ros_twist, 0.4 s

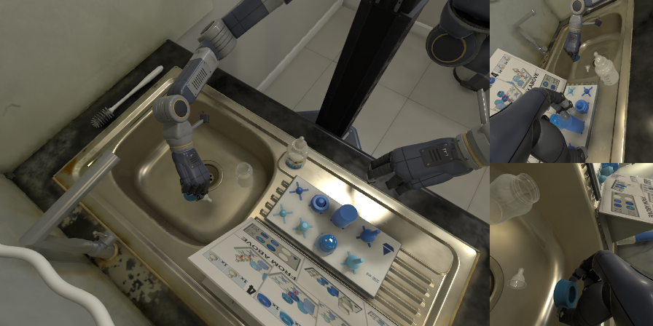R 690 -93 122, 52 -1 -86, 1 100 0, 24, tips 15 20 124, 15 73 125, 6 45 63, -10 43 56, -22 42 51. L 413 273 318, 0 0 -100, -71 71 0, 51, tips 15 -14 124, 24 -80 125, 7 -80 125, -10 -40 66, -21 -39 60. Base. Camera 748 197 835, -28 -30 -91, -66 75 -4

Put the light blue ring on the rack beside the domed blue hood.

right_twist: {linear: {x: -0.074, y: 0.053, z: 0.142}, angular: {x: 0.01, y: 0.03, z: 0.30}}
right_gripper: {position: 0.008}
right_thumb: {thumb_x: 0.000, thumb_y: 0.000, thumb_z: 0.000}
right_index: {index_x: 0.000, index_y: 0.000, index_z: 0.000}
right_middle: {middle_x: 0.000, middle_y: 0.000, middle_z: 0.000}
right_ring: {ring_x: 0.000, ring_y: 0.000, ring_z: 0.000}
right_little: {little_x: 0.000, little_y: 0.000, little_z: 0.000}
left_twist: {linear: {x: 0.000, y: 0.000, z: 0.000}, angular: {x: 0.00, y: 0.00, z: 0.00}}
left_gripper: {position: 0.052}
left_thumb: {thumb_x: 0.000, thumb_y: 0.000, thumb_z: 0.000}
left_index: {index_x: 0.000, index_y: 0.000, index_z: 0.000}
left_middle: {middle_x: 0.000, middle_y: 0.000, middle_z: 0.000}
left_ring: {ring_x: 0.000, ring_y: 0.000, ring_z: 0.000}
left_little: {little_x: 0.000, little_y: 0.000, little_z: 0.000}
cmd_vel: {linear: {x: 0.000, y: 0.000}, angular: {z: 0.000}}
